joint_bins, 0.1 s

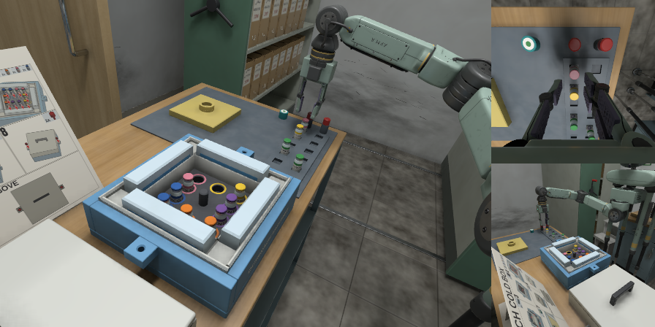R joints 82 102 -83 79 -79 99 89, 666 -381 896, 0 1 -100, -100 0 0, 38. Torso joints 580. Base. Camera 488 452 1260, 31 -75 -58, -87 -47 13

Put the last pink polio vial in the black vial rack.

129 127 127 128 127 127 127 81 128 128 128 128
